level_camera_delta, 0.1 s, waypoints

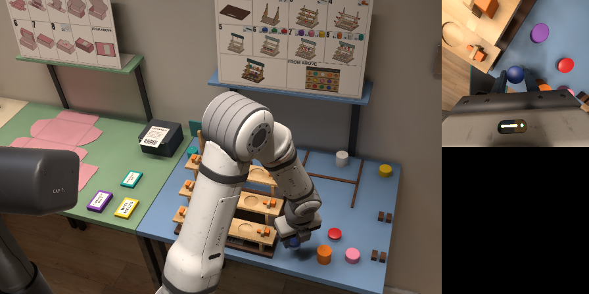R 89 1032 773, -7 98 20, 95 0 32, 37. Base. Camera 1090, -7 66 75, 99 11 0

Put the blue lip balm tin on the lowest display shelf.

R488476504500519500491 B501500500
